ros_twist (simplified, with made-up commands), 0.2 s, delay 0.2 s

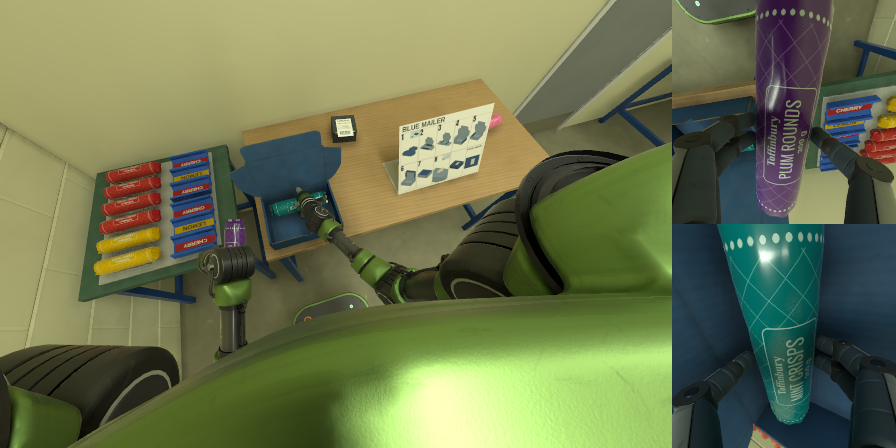R 588 -8 43, 49 22 -84, -87 0 -50, 64, tips 0 -40 145, 12 41 146, -12 40 146. L 361 231 214, 34 1 -94, 24 97 10, 57, tips 0 37 145, 12 -37 146, -12 -37 146. Base. Camera 89 -17 893, 39 -12 -91, -30 -95 0

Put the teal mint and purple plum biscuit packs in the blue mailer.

right_twist: {linear: {x: -0.011, y: -0.002, z: 0.003}, angular: {x: 0.00, y: 0.00, z: 0.00}}
right_gripper: {position: 0.073}
right_thumb: {thumb_x: 0.000, thumb_y: -0.009, thumb_z: 0.000}
right_index: {index_x: 0.000, index_y: 0.006, index_z: 0.000}
right_middle: {middle_x: 0.000, middle_y: 0.006, middle_z: 0.000}
left_twist: {linear: {x: 0.003, y: -0.005, z: -0.001}, angular: {x: -0.02, y: 0.01, z: -0.02}}
left_gripper: {position: 0.042}
left_thumb: {thumb_x: 0.000, thumb_y: 0.000, thumb_z: 0.000}
left_index: {index_x: 0.000, index_y: 0.000, index_z: 0.000}
left_middle: {middle_x: 0.000, middle_y: 0.000, middle_z: 0.000}
cmd_vel: {linear: {x: 0.000, y: 0.000}, angular: {z: 0.00}}
